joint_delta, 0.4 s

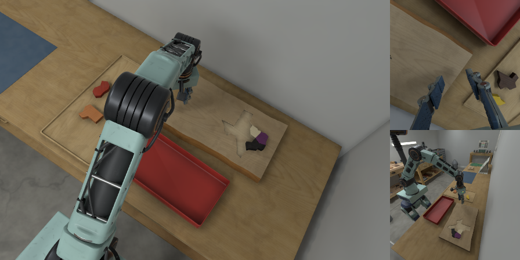R joints -6 39 8 86 -4 52 -36, 595 125 106, 6 5 -100, -76 65 -1, 52. Torso joints 381. Base. Camera 54 -160 1015, 46 16 -87, 53 -84 12

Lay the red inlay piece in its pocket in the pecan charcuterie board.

R373504472492502513708500 B500500500
